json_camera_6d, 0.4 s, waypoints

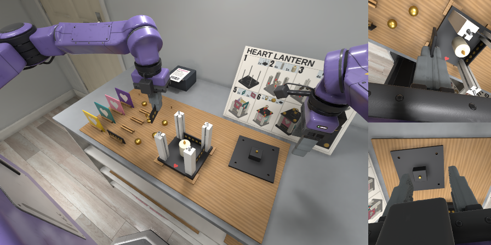R 303 51 467, 5 69 72, -38 68 -62, 55. L -87 -56 568, 4 68 73, 97 16 -20, 3. Base. Camera 580, -5 -69 -73
{"right": {"position": [0.303, 0.051, 0.467], "rotation": [0.924, 0.246, -0.294, -0.380, 0.683, -0.623], "gripper": 0.055}, "left": {"position": [-0.087, -0.056, 0.568], "rotation": [0.252, -0.715, 0.652, 0.967, 0.155, -0.203], "gripper": 0.003}, "base": [0.000, 0.000, 0.000]}

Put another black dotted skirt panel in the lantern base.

{"right": {"position": [0.302, 0.051, 0.467], "rotation": [0.924, 0.246, -0.293, -0.380, 0.683, -0.624], "gripper": 0.055}, "left": {"position": [-0.044, -0.051, 0.542], "rotation": [0.538, -0.632, 0.558, 0.842, 0.368, -0.395], "gripper": 0.000}, "base": [0.000, 0.000, 0.000]}
